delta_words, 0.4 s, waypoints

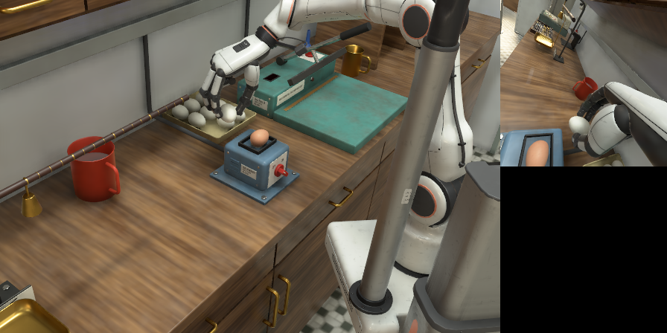R -16 704 1225, -11 99 -4, -92 -12 -36, 37, tips 22 37 176, 34 95 178, 9 96 178, -15 61 79, -31 59 72. Camera 1756, 3 59 81, 100 -6 0

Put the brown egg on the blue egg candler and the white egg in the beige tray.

R left 30 down 43 away 149 tipnear 1 cw 12 tipleft 2 close 15t501508498i499496499m500498499r500500500l501500501
